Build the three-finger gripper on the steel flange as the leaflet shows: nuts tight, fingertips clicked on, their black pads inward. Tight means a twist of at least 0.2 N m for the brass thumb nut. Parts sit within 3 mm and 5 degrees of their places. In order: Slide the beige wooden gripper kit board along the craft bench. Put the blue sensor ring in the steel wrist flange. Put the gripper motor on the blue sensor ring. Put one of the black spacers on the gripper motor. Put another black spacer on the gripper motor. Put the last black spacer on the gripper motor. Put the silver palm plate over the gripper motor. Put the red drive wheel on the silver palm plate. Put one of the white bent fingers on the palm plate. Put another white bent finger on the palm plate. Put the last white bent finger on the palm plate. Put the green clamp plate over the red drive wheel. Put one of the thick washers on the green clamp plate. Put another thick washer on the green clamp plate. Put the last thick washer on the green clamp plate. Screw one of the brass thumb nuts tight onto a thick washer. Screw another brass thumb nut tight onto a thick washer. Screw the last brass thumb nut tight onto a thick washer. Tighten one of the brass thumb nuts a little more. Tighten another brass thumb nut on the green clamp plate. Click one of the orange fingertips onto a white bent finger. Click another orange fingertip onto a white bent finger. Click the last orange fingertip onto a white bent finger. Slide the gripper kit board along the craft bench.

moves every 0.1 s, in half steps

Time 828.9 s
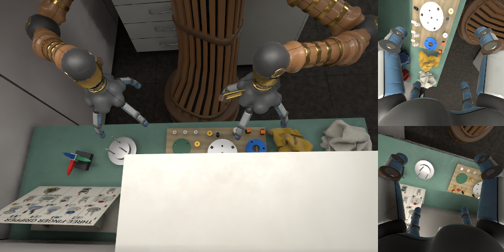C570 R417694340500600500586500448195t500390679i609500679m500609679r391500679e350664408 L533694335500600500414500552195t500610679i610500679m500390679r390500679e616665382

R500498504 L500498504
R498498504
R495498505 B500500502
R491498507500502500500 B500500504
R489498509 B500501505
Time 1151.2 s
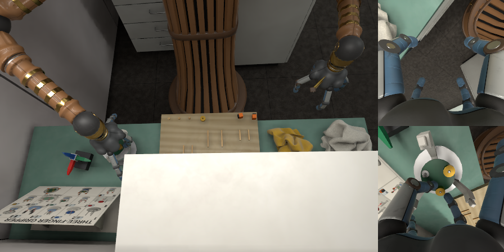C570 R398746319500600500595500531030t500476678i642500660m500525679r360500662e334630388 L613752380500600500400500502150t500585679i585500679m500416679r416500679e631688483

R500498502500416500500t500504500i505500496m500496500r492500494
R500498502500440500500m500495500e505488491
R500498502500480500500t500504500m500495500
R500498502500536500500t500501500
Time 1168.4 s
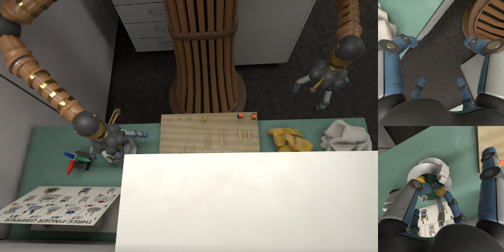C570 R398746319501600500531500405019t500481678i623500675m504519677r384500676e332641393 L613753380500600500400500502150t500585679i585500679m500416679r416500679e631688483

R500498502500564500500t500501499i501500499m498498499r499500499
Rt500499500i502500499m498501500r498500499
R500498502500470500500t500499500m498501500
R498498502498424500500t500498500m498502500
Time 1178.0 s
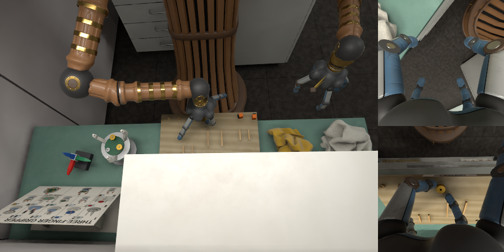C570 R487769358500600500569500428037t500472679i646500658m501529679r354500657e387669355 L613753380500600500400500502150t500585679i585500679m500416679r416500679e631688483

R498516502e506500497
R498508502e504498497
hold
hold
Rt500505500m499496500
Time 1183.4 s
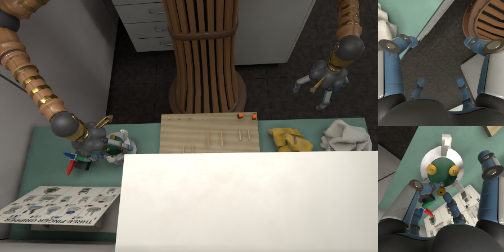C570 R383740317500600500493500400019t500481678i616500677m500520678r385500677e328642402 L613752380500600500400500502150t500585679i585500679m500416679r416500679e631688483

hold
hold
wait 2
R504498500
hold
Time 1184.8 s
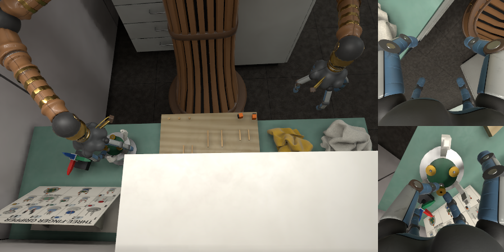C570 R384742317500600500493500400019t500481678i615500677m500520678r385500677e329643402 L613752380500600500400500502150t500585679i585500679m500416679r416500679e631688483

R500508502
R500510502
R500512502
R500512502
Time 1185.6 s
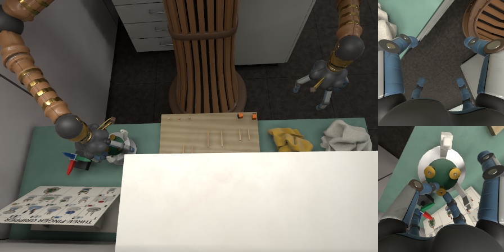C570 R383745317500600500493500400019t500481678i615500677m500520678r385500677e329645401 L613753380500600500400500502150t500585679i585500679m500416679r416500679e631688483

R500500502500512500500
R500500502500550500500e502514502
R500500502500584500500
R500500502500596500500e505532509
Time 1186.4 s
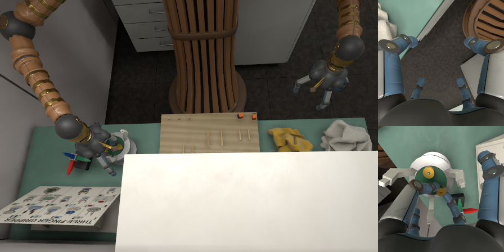C570 R384745317500600500405500470019t500481678i615500677m501520678r385500677e331656405 L613753380500600500400500502150t500585679i585500679m500416679r416500679e631688483

R500500502500596500500
R500500502500596500500e513540508
R500500502500590502500t500507497m498490495
R500498502500566502500t500502499m500498499
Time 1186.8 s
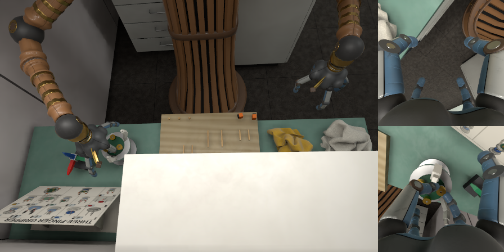C570 R384745317500600500407500538019t500481678i615500677m501520678r385500677e333665408 L613752380500600500400500502150t500585679i585500679m500416679r416500679e631688483

Rt500499500m500501500e504508500
R500500502500468500500t500499500m500501500
R500500502500420500500t500498500m499502500e490464487
R498498502500402500500t500498499m500502499
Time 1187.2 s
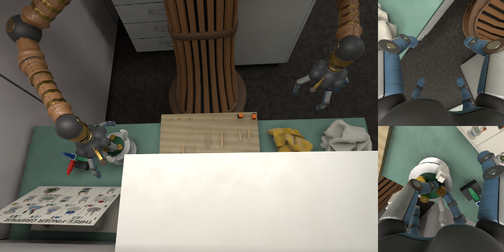C570 R383745317500600500400500506025t500478679i615500677m501522678r385500677e333663407 L613753380500600500400500502150t500585679i585500679m500416679r416500679e631688483

R500496502500402500500t500498499i502500499m500502499r498500499e490458485
R500498502500402500500m500501500
R500498502500402500500t500498500i512500494m500501501r488500494e492462487
R500498502500404498500i520500489r481500489
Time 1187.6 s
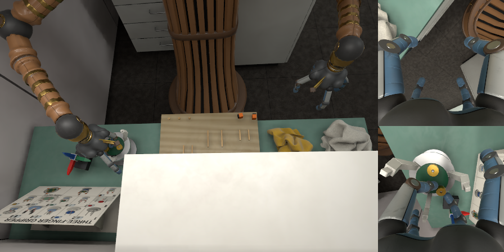C570 R383745317500600500423500436029t500476678i623500673m501524678r377500674e330654404 L613753380500600500400500502150t500585679i585500679m500416679r416500679e631688483

R500498502500404498500t500499501i520500488m499501501r478500486e496466485
R500498500500402500500i516500489r484500489
R500498502500410500500t500503500i512500491m499497500r488500490e498468486
R500498502500434500500t500505500m500495500
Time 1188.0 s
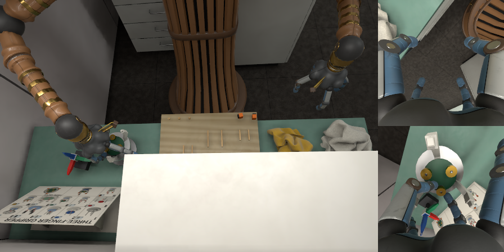C570 R383745317500600500482500402027t500477679i644500659m500523679r357500660e329647402 L613752380500600500400500502150t500585679i585500679m500416679r416500679e631688483

R500498502500474500500t500505500m500495500
R502498502500534500500t500499500m500495500
R500498502500580500500t500503498m500495497r496500497e503524506
R500500502500596500500t500508495i496500503m500489493r500500499
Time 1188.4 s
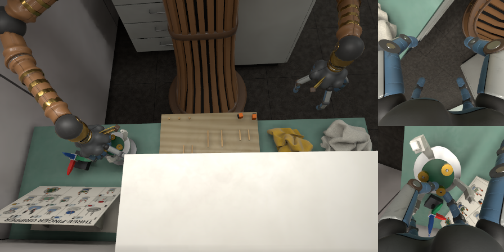C570 R383745317500600500460500408022t500478679i646500658m500520679r358500661e330648402 L613753380500600500400500502150t500585679i585500679m500416679r416500679e631688483

R500500504500598500500t500511494i492500507m500485490r505500504e505534511
R501500504500598500500i492500506m499487492r508500506
R502498502498598500500i492500506m498487493r508500506e509538511
R500498502498596500500i492500506r508500506
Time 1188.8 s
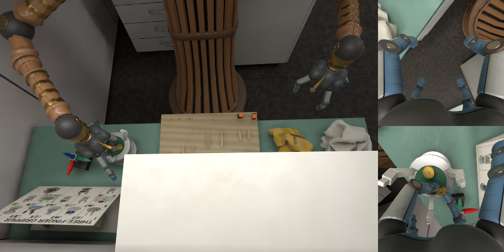C570 R383745317500600500405500469019t500481677i635500666m501519677r366500667e331656405 L613752380500600500400500502150t500585679i585500679m500416679r416500679e631688483

R500498502500596500500i492500505r508500505e511536507
R500498502500598500500i492500505r508500505
R500498500500590502500t500506497i497500502m499491495r503500502e511534505
R500498502500566502500t500501499i504500498m500498499r497500498
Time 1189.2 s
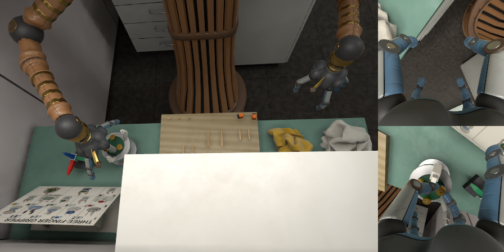C570 R383745317500600500407500538019t500480678i629500671m500519678r373500671e333665408 L613753380500600500400500502150t500585679i585500679m500416679r416500679e631688483

Rt500499500i506500497m500501500r495500497
R500498502500468500500t500499500m500501500e495482493
R500498502500420500500t500498500m500502500
R500498502500402500500e490458485
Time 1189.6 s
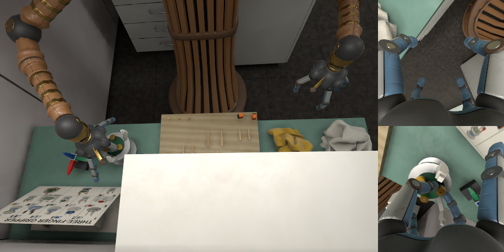C570 R383745317500600500400500507025t500477678i632500669m500522678r368500669e332662407 L613753380500600500400500502150t500585679i585500679m500416679r416500679e631688483

R502498502500400500500
R500498502500402500500e492460485
R500500502500404498500i503500497m500502500r494500496
R500498502500404498500t500499500i505500496r491500493e494464485
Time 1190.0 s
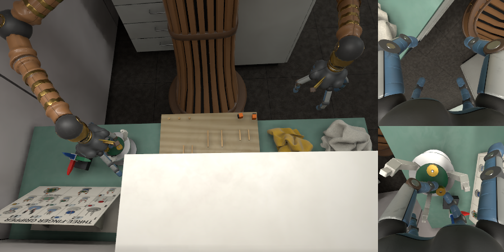C570 R383745317500600500423500436026t500477678i631500669m501523678r364500666e330654404 L613753380500600500400500502150t500585679i585500679m500416679r416500679e631688483

R500498504500402500500t500498501i506500495m499502501r491500492
R500496502500402500500i515500488r495500496e496466487
R500498502500412500500t500502501m500498501r492500493
R500498500500436500500t500504500m500495500
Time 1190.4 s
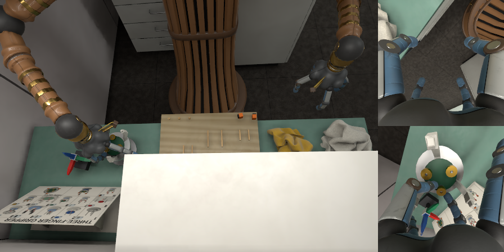C570 R383745317500600500476500403028t500476679i642500661m500524679r359500662e329647402 L613752380500600500400500502150t500585679i585500679m500416679r416500679e631688483

R500498502500460500500t500505500m500495500e501486490
R500498502500482500500t500501499m500498499
Rt500505497i499500501m500493496r498500498
R500500502t500509495i495500505m501487492r502500501
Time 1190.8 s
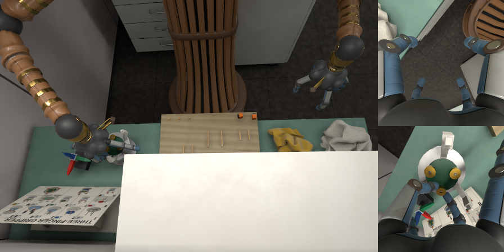C570 R383745317500600500495500400022t500479678i645500658m500521679r359500662e329645401 L613753380500600500400500502150t500585679i585500679m500416679r416500679e631688483

Rt500511494i490500508m501484491r506500505
R500498502500512500500r507500505
R500498502500550500500t500510495i492500506r505500504
R500496502500584500500i492500506r504500503e503526508
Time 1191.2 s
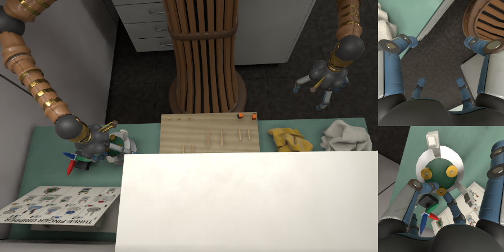C570 R383745317500600500469500405019t500481678i635500667m502520678r367500668e329647402 L613752380500600500400500502150t500585679i585500679m500416679r416500679e631688483

R502496502500596500500i492500505m498486492r506500504
R502498502500598500500i492500505m496486492r503500502e505532509
R502498502498598500500i493500504m496486493
R502498502498596500500i493500504r502500501e507532509
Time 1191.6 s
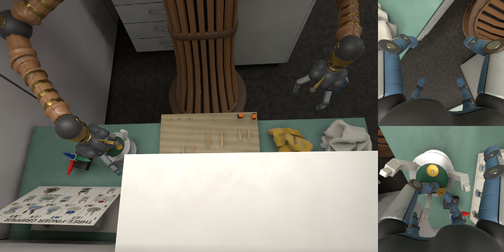C570 R383745317500600500412500452019t500480678i625500673m501519678r371500671e330654405 L613752380500600500400500502150t500585679i585500679m500416679r416500679e631688483

R500498502500596500500
R500498502500598500500i495500502r503500501
R500498502500598502500r503500502e511538511
R500498502500590502500t500506497i499500500m498491496r502500501
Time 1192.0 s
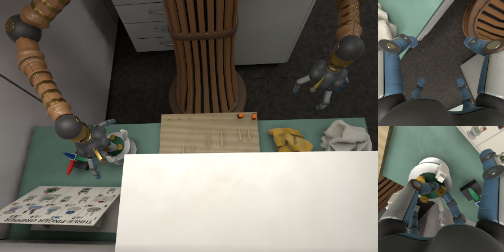C570 R383745317500600500401500516019t500480678i619500676m501519678r374500673e332662407 L613752380500600500400500502150t500585679i585500679m500416679r416500679e631688483

R500498502500566500500t500502499i502500499m500498499r499500500e510524503
Rt500499500i503500499m500501500r498500499
R500498502500466500500t500498500m500501500
R500498502500420502500t500498500m500502500e490466487
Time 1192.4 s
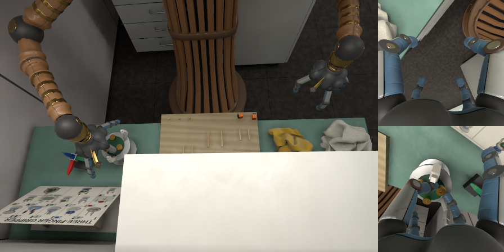C570 R383745317500600500403500525024t500478679i622500674m501521679r373500672e333664408 L613753380500600500400500502150t500585679i585500679m500416679r416500679e631688483

R502498502500404500500t500498499m500502499
R502498502500402500500e490458485
R500500502500402500500t500499500i504500498m500502500r497500498
R500498502500402500500i510500494r492500495e494462485
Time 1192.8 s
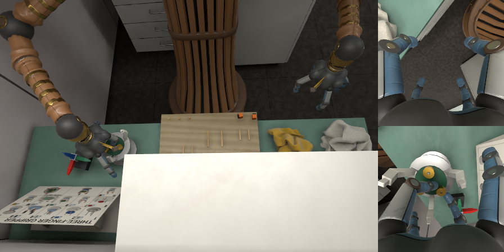C570 R383746317499600500413499452027t500476678i624500673m501523678r371500671e331656405 L613753380500600500400500502150t500585679i585500679m500416679r416500679e631688483

R498498502500402498500t500499501i515500490m499502501r490500493
R500498502500402498500i514500490r490500493e496466487
R500498502500404500500i513500490r492500493
R500498502500412500500t500503500i510500492m500497500r491500492e498468486
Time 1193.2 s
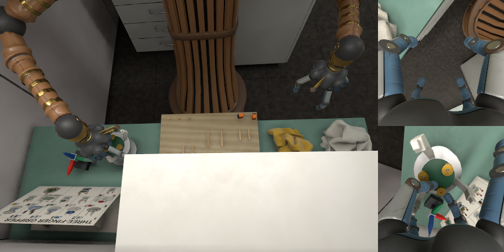C570 R383745317500600500469500405029t500475679i642500661m500524679r362500664e329648402 L613752380500600500400500502150t500585679i585500679m500416679r416500679e631688483

R500498502500434500500t500505500m500496500
R500498502500472500500t500505500m500495500
R502498502500532500500t500501500m500495500
R500498502500580500500t500503498i499500500m500496497e503528508
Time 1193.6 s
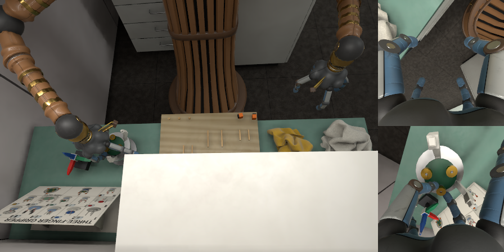C570 R384745317500600500470500405023t500479679i646500658m501521680r358500661e329646402 L613753380500600500400500502150t500585679i585500679m500416679r416500679e631688483

R500500502500598500500t500507496i496500503m500490494r500500499
R500500502500600500500t500511494i492500506m499485491r504500503e505532509
R502498502500598500500i492500506r507500505
R502498502500596500500i492500506r505500504e507534511
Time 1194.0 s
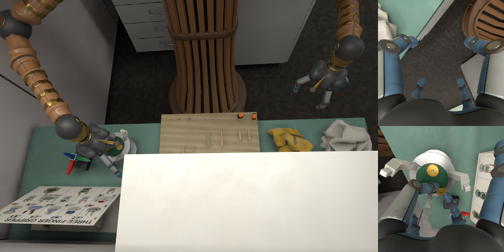C570 R383745317500600501412500452019t500481678i638500664m501519678r368500669e330654404 L613752380500600500400500502150t500585679i585500679m500416679r416500679e631688483

R500498502498596500500i492500506r503500502
R500498502498598500500i492500505r501500500e509536511
R500498502500598500500i492500505r501500501
R500498500500588502500t500506497i497500502m499491496
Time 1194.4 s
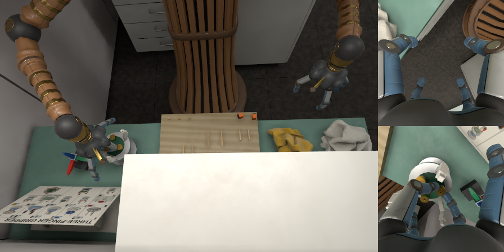C570 R383745317501600500403501524019t500481678i628500670m501519678r370500670e332662407 L613752380500600500400500502150t500585679i585500679m500416679r416500679e631688483

R500498500500566502500t500501499i503500498m500498499e510524503
R500498502500528500500t500499500i505500497m500501500r499500500
R500498502500468500500t500499500m500501500
R500498502500420500500t500498500m500502500e492466487
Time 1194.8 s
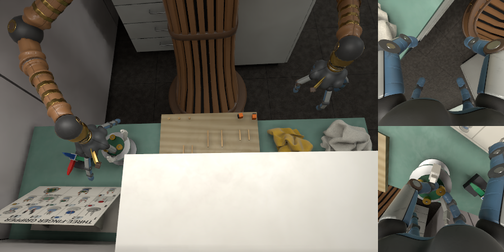C570 R383745317500600500403500525023t500478679i632500668m500521678r370500670e333664408 L613753380500600500400500502150t500585679i585500679m500416679r416500679e631688483

R502498502500402500500
R500500502500402500500t500499499m501502499e490458485
R500500502500402500500
R500498502500402500500t500499500i503500498m500501500r496500497e492462487
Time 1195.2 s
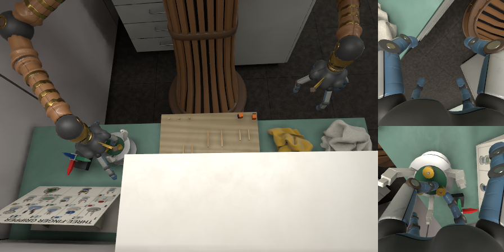C570 R383746317499600500413500451026t500477678i633500667m501523677r370500670e331655405 L613753380500600500400500502150t500585679i585500679m500416679r416500679e631688483

R500496502500404498500t500498501i508500494m499501501r494500496
R500498504500404498500i510500493m499502501r488500490e496466487
R500498502500402500500i509500493
R500498502500410500500t500503501i506500495m500498501r489500491
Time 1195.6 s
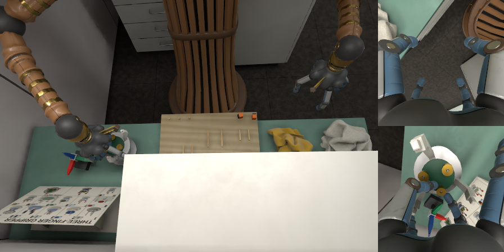C570 R383745317500600500469500405029t500475679i644500660m500525678r359500662e329647402 L613752380500600500400500502150t500585679i585500679m500416679r416500679e631688483

R500498502500436500500t500504500m500496500e499480490
R500498502500462500500t500505500m500495500
R502498502500482500500t500503500m500495500
R500498502t500503498i499500500m501496498
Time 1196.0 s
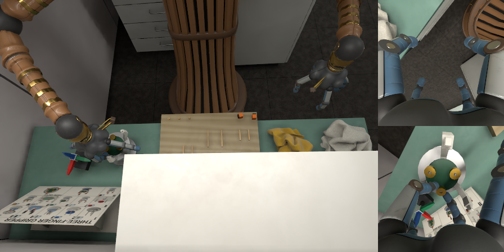C570 R383745317500600500495500400023t500479680i646500658m499521680r354500658e329644401 L613752380500600500400500502150t500585679i585500679m500416679r416500679e631688483

Rt500507496i495500504m501490494r503500503
Rt500511494i492500506m501485491r508500506
R500498502500512500500t500511494i492500506m501484491r509500508
R500498502500550500500t500511494i492500506r508500506e501514504
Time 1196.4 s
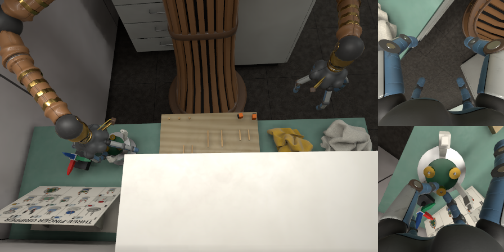C570 R383746317500600500486500401020t500480678i637500664m500520678r362500664e329645401 L613752380500600500400500502150t500585679i585500679m500416679r416500679e631688483

R500498502500584500500i492500505r508500506
R502498502500596500500i492500505m498485492r508500506e505532509
R502496502498598500500i492500505r508500505
R502496500498598500500i493500504m496485492r507500504e505532511
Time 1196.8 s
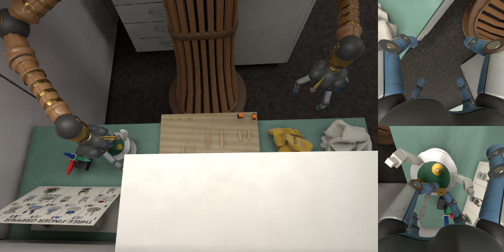C570 R383746317500600500423500437019t500481678i628500670m502520678r372500671e330652404 L613752380500600500400500502150t500585679i585500679m500416679r416500679e631688483

R500498502500598500500i493500504r504500502
R500498502500596500500i494500504r505500503e509534507
R500498502500596500500i495500503r506500503
R500498502500598502500i494500503e511536509
